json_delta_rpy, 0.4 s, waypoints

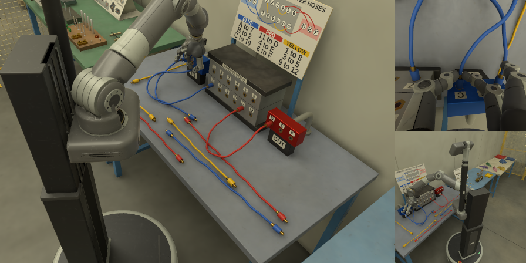R 407 629 121, -1 15 -99, -53 84 14, 4, tips 0 -15 175, 30 97 175, 0 13 176, -30 94 177. Base. Camera 228 -830 1026, 11 73 -67, 99 -10 5

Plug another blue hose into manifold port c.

{"arm": {"position": {"x": -3.5, "y": -2.3, "z": 4.5}, "rotation": {"roll": 0.0, "pitch": 0.1, "yaw": 0.0}, "grip": 0.20, "thumb": {"thumb_x": 0.0, "thumb_y": -13.6, "thumb_z": 0.9}, "index": {"index_x": 0.0, "index_y": 24.7, "index_z": -16.2}, "middle": {"middle_x": 0.0, "middle_y": 13.1, "middle_z": 2.1}, "ring": {"ring_x": 0.0, "ring_y": 29.4, "ring_z": -17.9}}}
